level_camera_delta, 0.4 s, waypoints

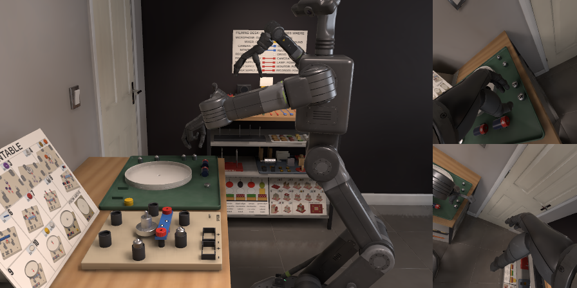R 149 171 1714, 0 100 0, -97 0 24, 96, tips 15 -12 123, 21 106 124, 4 106 125, -13 107 122, -28 104 102. L -88 446 1501, 0 100 -1, 99 0 12, 30, tips 15 -25 125, 24 -69 126, 7 -69 126, -10 -40 66, -21 -39 60. Base. Camera 524, 0 28 96, 100 -1 0

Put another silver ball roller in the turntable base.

R500500500 L498521524501496501499t500500500m500500500r500500500l500500500 B500500500
